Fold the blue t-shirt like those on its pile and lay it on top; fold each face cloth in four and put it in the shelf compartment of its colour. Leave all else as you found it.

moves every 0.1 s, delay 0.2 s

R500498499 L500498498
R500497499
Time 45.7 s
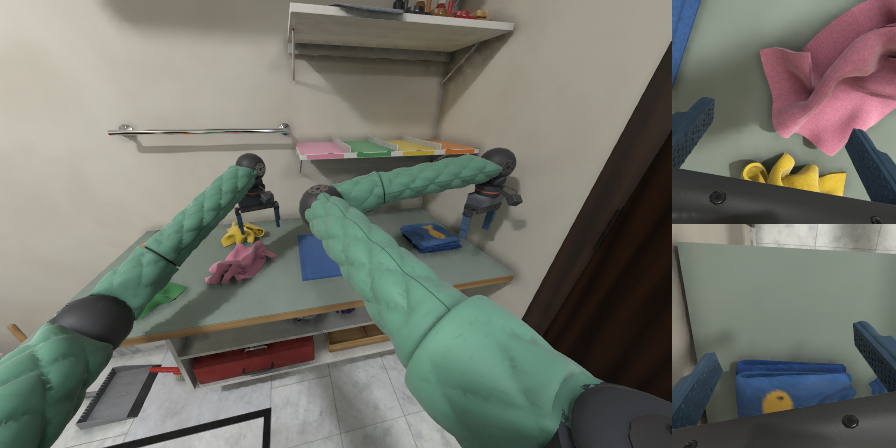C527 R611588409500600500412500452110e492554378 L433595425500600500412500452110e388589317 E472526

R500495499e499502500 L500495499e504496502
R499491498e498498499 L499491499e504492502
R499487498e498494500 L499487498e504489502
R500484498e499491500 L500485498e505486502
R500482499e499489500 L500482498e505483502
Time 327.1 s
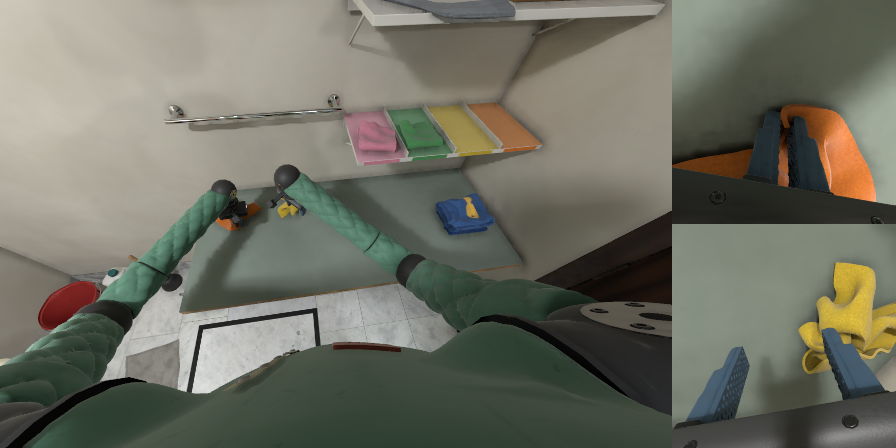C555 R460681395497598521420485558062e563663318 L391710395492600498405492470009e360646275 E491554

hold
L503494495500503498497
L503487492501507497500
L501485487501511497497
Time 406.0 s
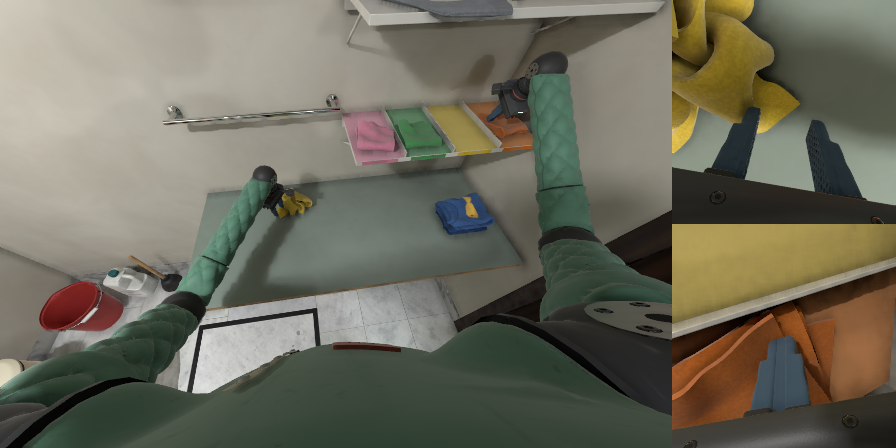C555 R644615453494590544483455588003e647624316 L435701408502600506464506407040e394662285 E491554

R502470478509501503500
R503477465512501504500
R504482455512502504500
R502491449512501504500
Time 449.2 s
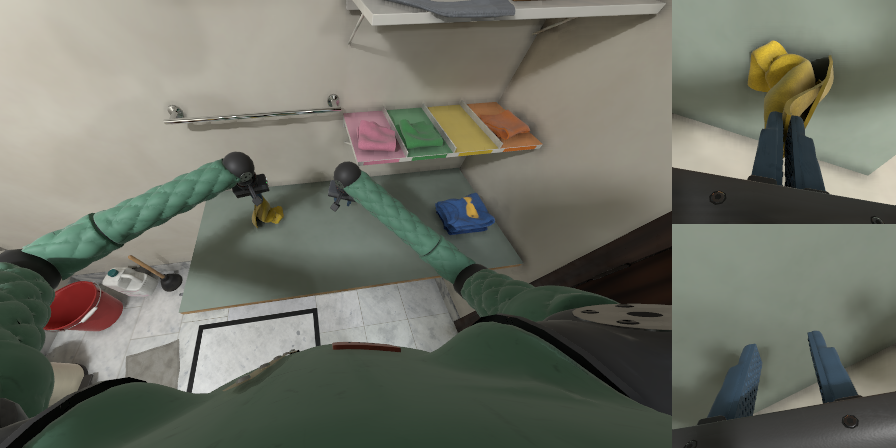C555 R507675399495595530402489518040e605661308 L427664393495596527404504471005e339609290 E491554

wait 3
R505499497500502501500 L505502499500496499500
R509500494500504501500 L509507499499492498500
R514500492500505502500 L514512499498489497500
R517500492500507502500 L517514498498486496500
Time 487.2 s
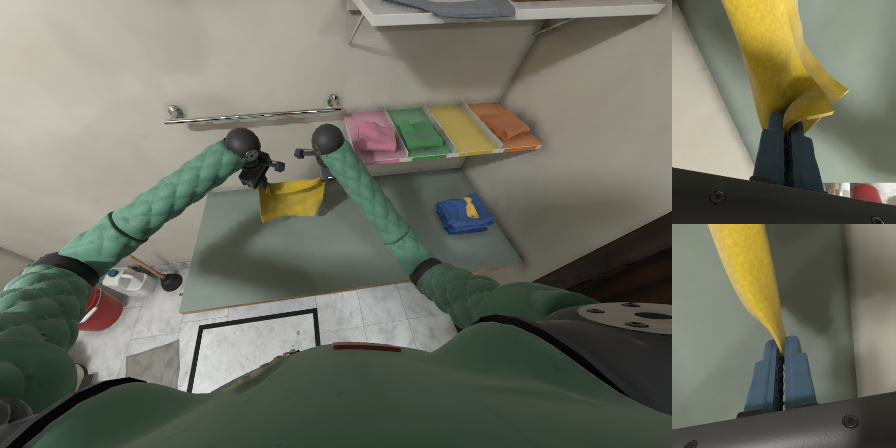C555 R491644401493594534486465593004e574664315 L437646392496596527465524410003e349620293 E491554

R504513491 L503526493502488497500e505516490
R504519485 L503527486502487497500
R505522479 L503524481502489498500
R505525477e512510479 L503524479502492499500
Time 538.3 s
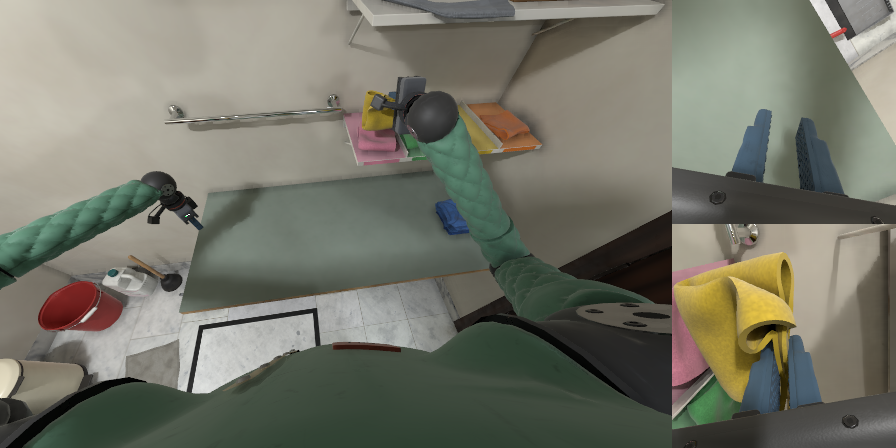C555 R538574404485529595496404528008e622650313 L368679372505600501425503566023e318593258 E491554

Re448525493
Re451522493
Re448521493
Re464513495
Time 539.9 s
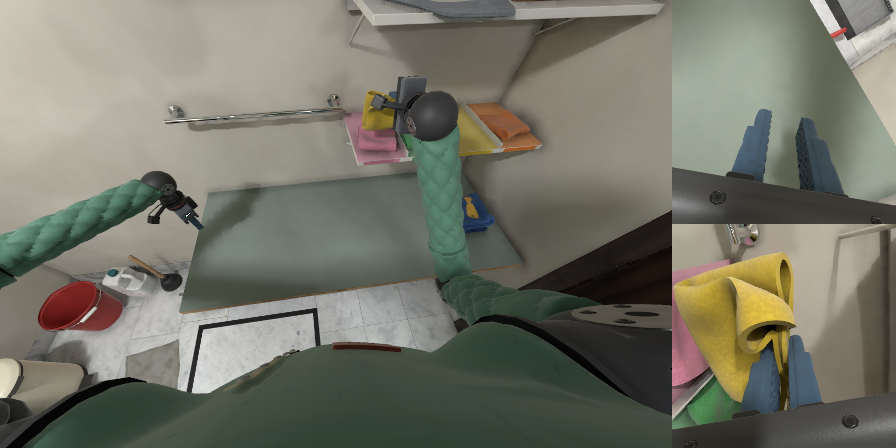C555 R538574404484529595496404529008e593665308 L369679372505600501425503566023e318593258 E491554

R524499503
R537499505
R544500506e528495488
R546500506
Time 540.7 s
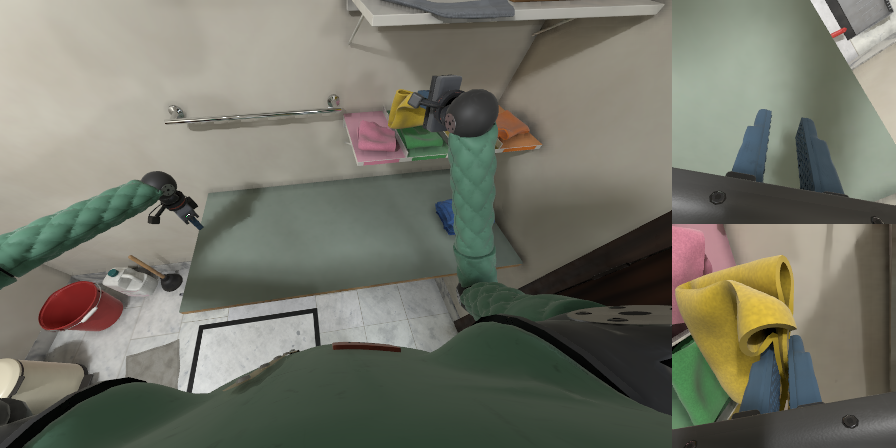C555 R559574408484529594496404528008e608664300 L368679372505600501425503566023e318593258 E491554

R543500508
R542500509
R542500508
R542501508
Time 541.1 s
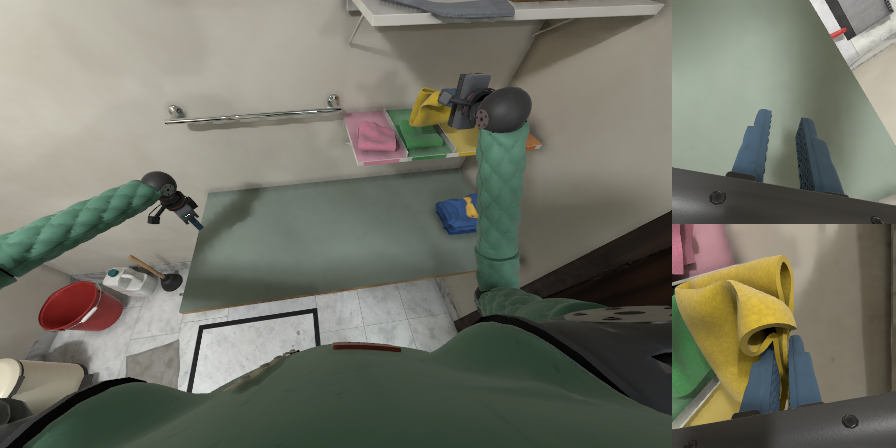C555 R578575412484529594496404528008e620661294 L368679372505600501425503566023e318593258 E491554

R543501508500501500500
R544502512e521488496
R544502517499500500500e520486501
R543504522498500500500
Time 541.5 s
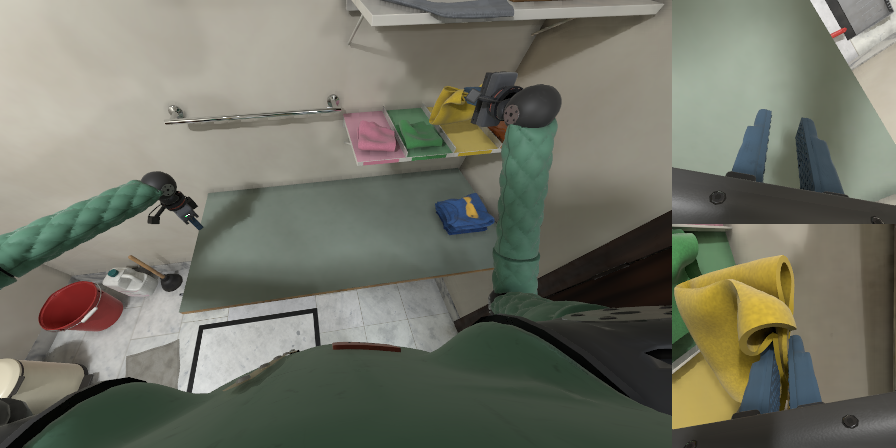C555 R595576416485529594496404529008e628658290 L368679372505600501425503566023e317593258 E491554

R539506526
R531507529499501499500
R522508530498500499500
R513508532497500500500
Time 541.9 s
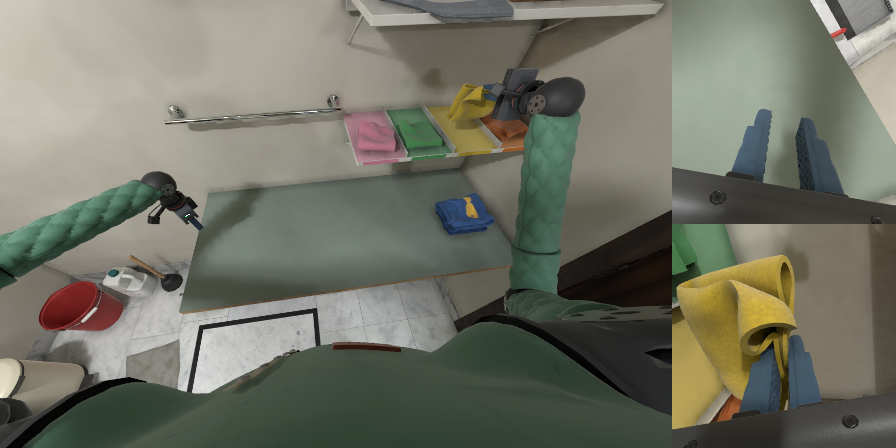C555 R611578427484532593496405532008e633654293 L368679372505600501425503566023e317593258 E491554

R507509534497500500500
R501510534497501499500
R499510532497501499500
R498508527497500500500e496489523
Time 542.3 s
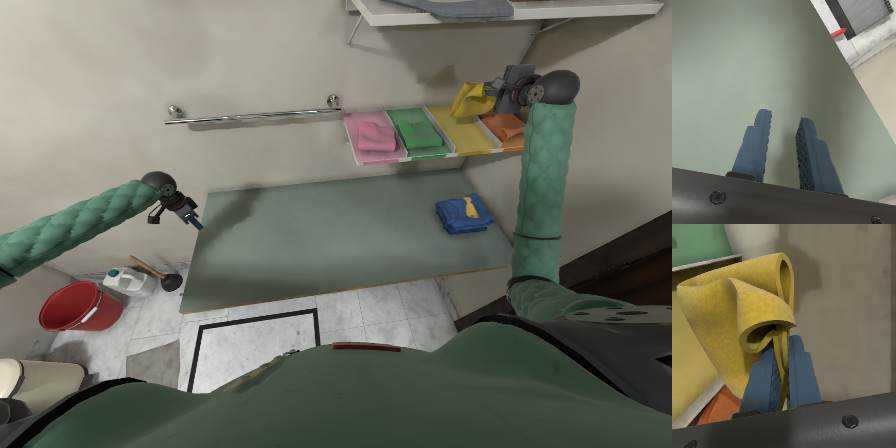C555 R616583441485536592495407536008e633649301 L368679372505600501425503566023e317593258 E491554

R498505519e497491518
R500502509499500500500e497494512
Re496497508
hold
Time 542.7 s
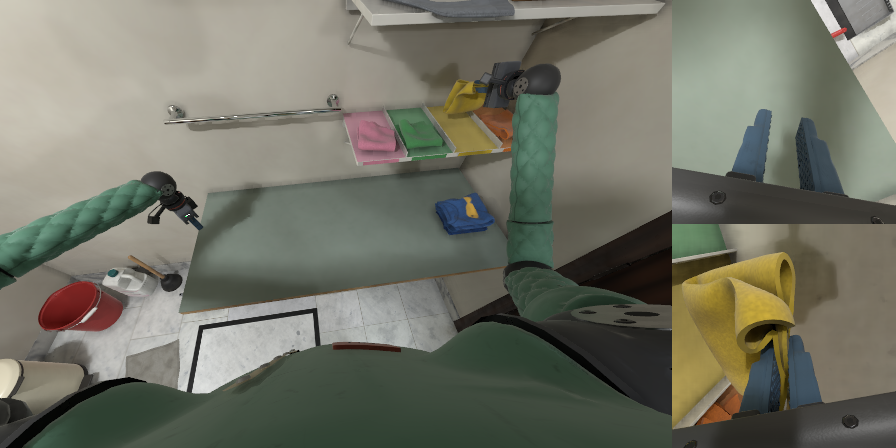C555 R615586451485539591495408539008e632646306 L368679372505600501425503566023e317593257 E491554

hold
hold
hold
R500499500
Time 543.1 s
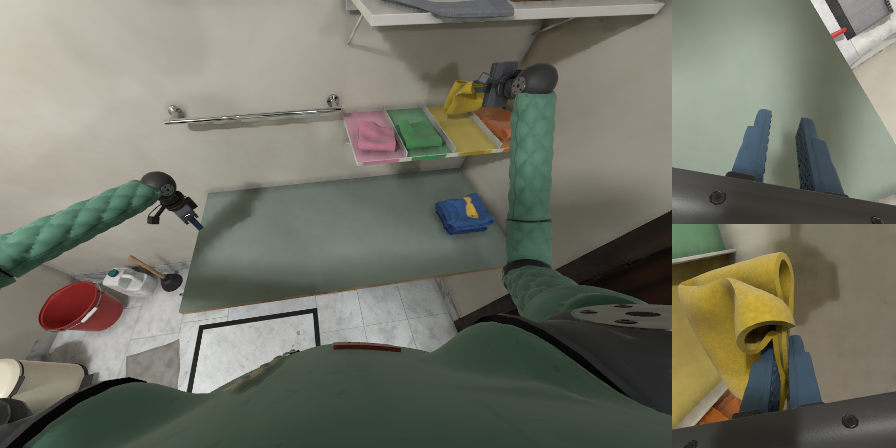C555 R615586452485540591495408539008e632646307 L368679372505600501425503566023e317593258 E491554

R500498499499500500500
hold
hold
hold
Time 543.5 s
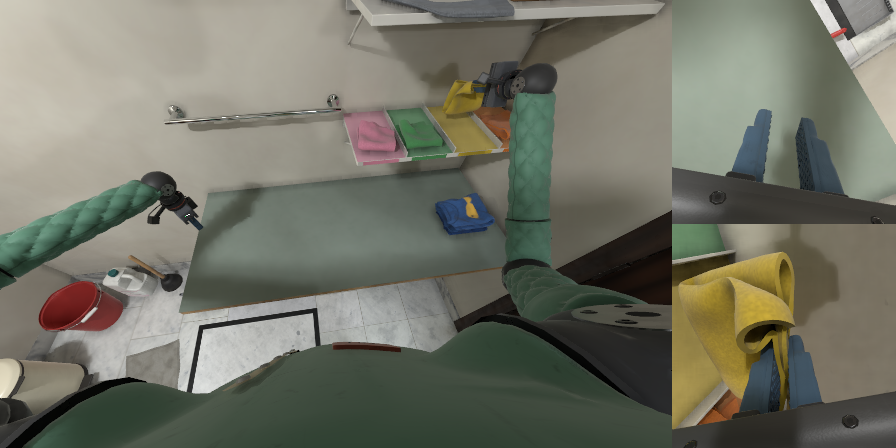C555 R615586452485540590495409540008e632646307 L368679372505600501425503566023e317593257 E491554

R501499499
hold
hold
hold
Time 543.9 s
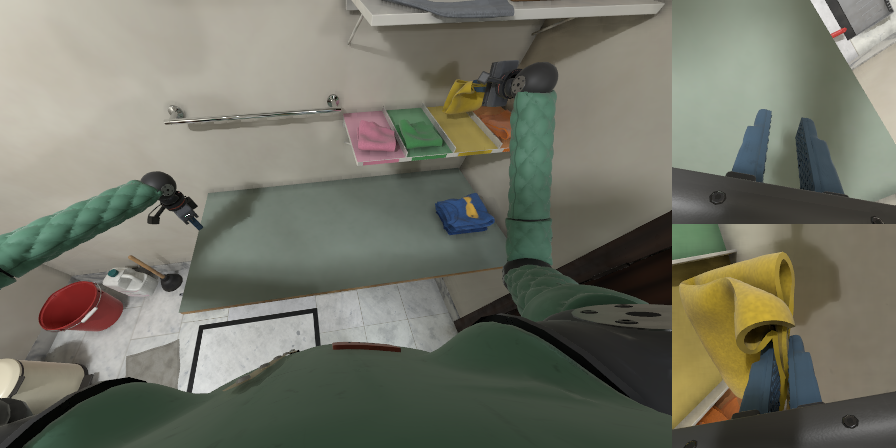C555 R615586452485540590494409540008e632646307 L368679372505600501425503566023e317593258 E491554

hold
R500499500
R500503505
R499507511499500500500
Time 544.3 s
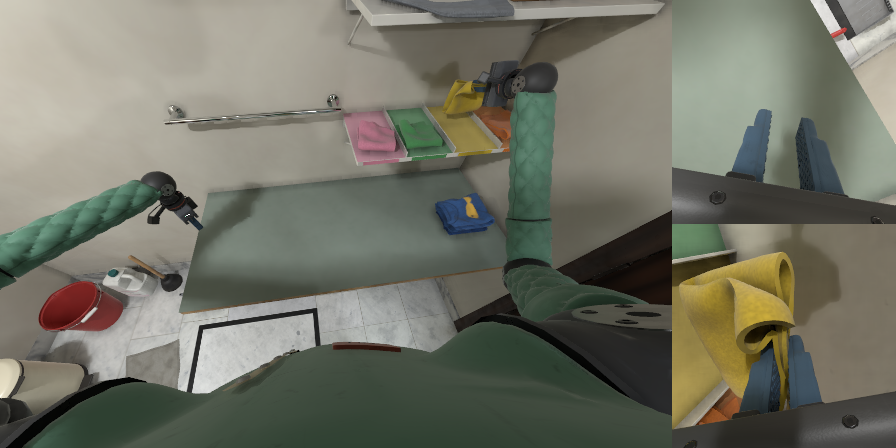C555 R615586452485540590494409540008e632646307 L368679372505600501425503566023e317593258 E491554

R499512511498500500500
R500515506497500500500
R502517493496500499500
R504517481494500499500
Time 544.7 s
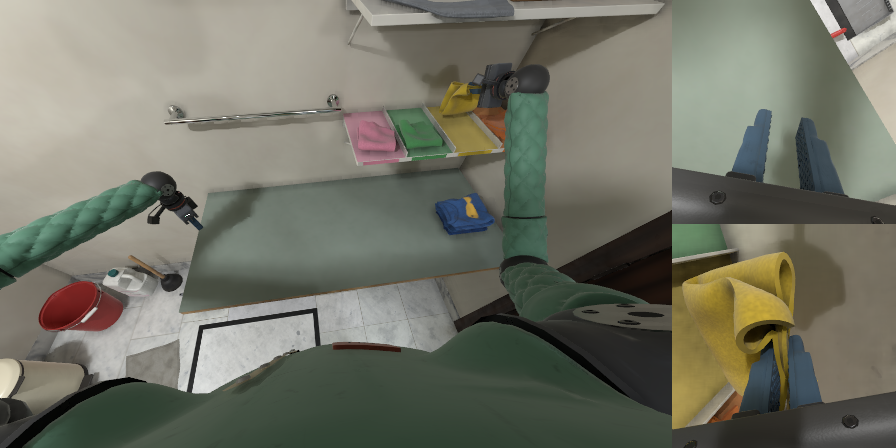C555 R614591456485542589494409542008e631646308 L368679372505600501425503566023e317593257 E491554

R506514475493500499500
R505511476493500499500
R504511476492500499500
R504513476492500499500
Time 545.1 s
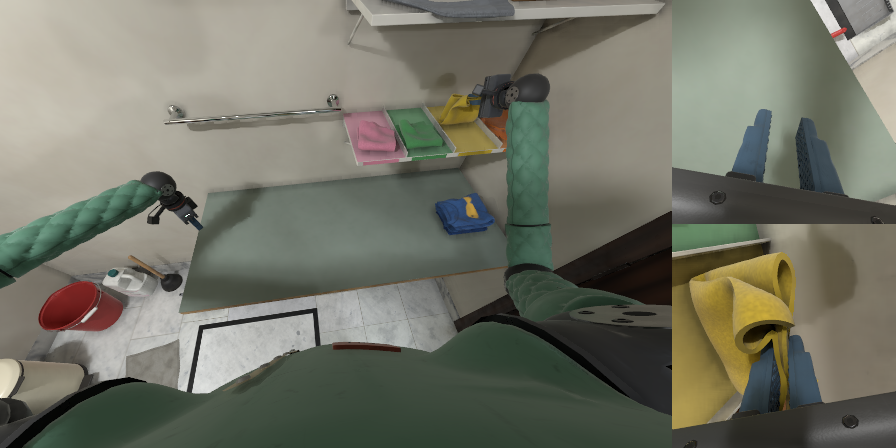C555 R616598448486550586493413549008e634648302 L368679372505600501425503566023e317593258 E491554

R504515477491500499500
R503517478490500499500
R502518479490500499500
R502519480491500498500e509497491
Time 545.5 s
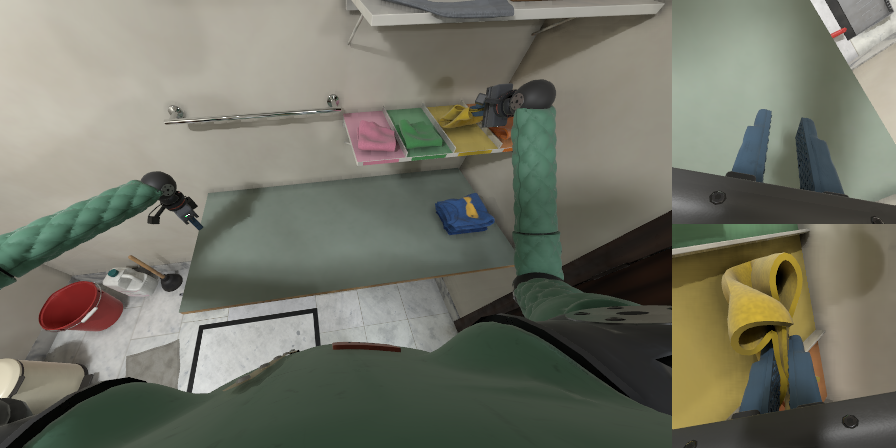C555 R617603440487558580492419558008e637648298 L368679372505600501425503566023e317593258 E491554

R503519483492500498500
R503519486492500499500
R503515490493500500500
R502510493495500500500
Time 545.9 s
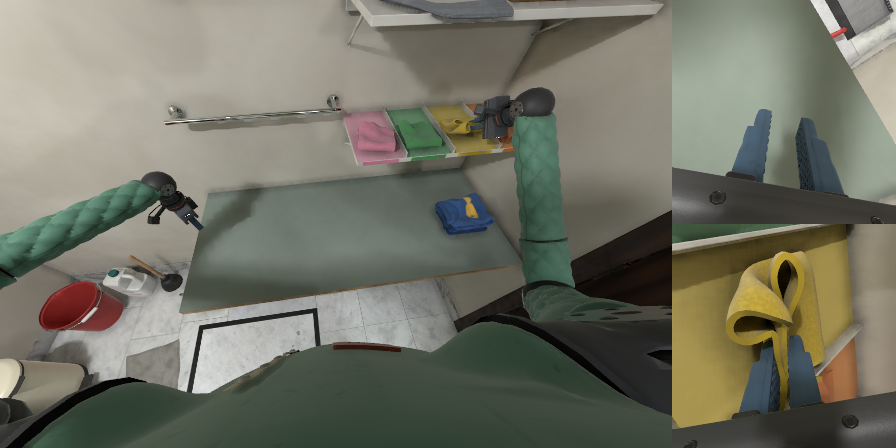C555 R618612433488568573490426567008e641648292 L368679372505600501425503566023e317593258 E491554

R501505496
hold
R501499498499500499500
hold
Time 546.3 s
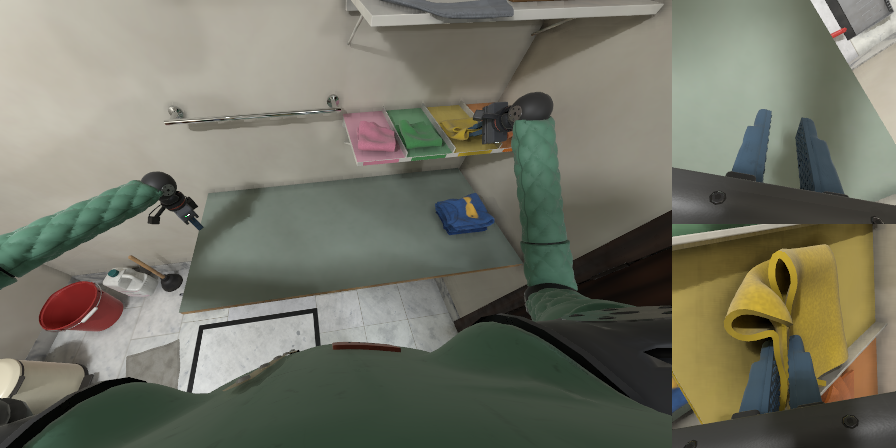C555 R619616431488571569490430570008e642648290 L368679372505600501425503566023e317593258 E491554

R501499499500500500540
R500498499500500500540
R500496498499500500540
R501494497500500500525
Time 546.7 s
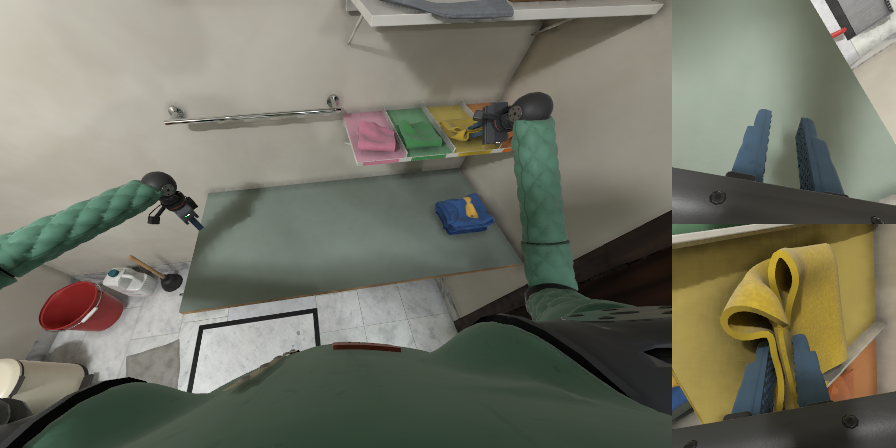C555 R619616431489571569490430571037e642648290 L368679372505600501425503566023e317593258 E491554

R501496496
R501499494
R501499493
R502498492
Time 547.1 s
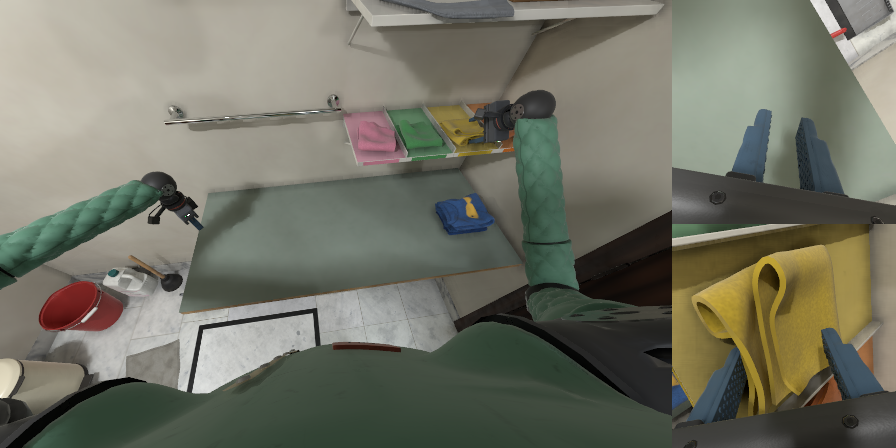C555 R619614430489571569490430570061e642648290 L368679372505600501425503566023e317593258 E491554

R502498490
R503497487
R503496484
R503495480
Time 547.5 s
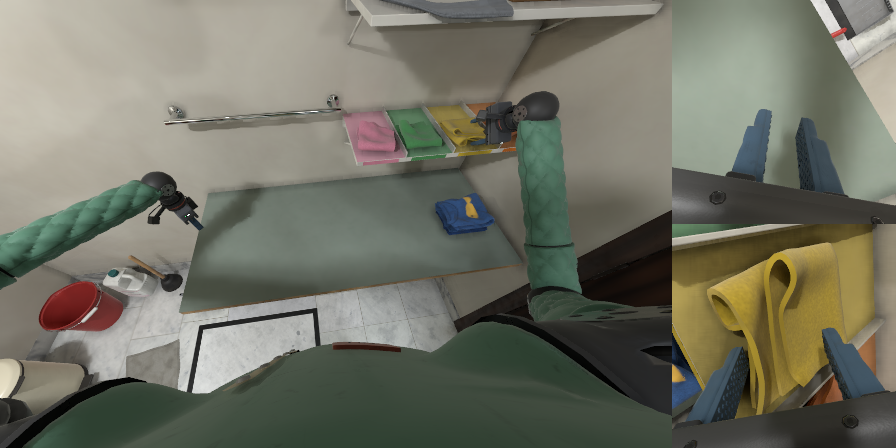C555 R620614426489571569490430571062e643648287 L368679372505600501425503566023e317593258 E491554

R504494477
R507493476
R510492476501500501500
R514492477
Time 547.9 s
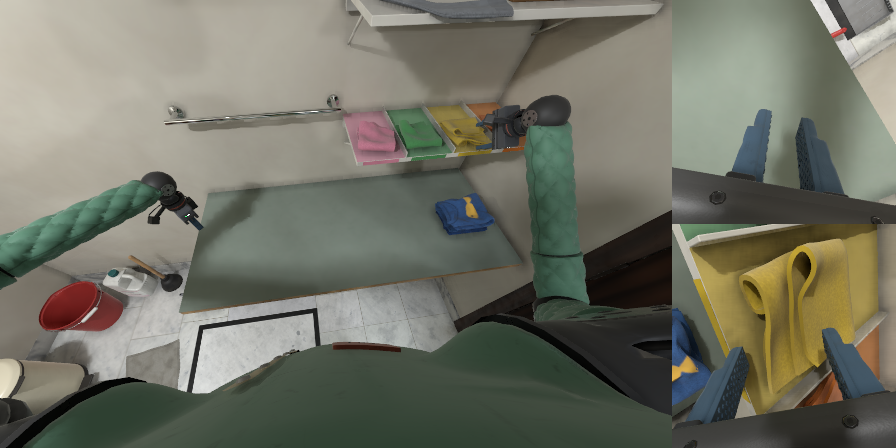C555 R621612419489571569490430571062e644649283 L368679372505600501425503566023e317593258 E491554

R517492481501500500500
R516494487
R512496491e507496496
R507498495
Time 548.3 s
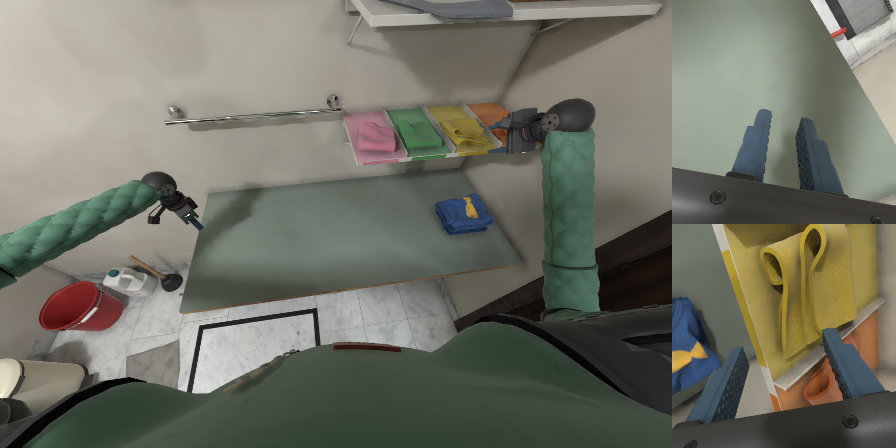C555 R626609411488570570490429569062e646650276 L368679372505600501425503566023e317593258 E491554

R503498498
hold
hold
R492496499503500500464
R484494500505500501500
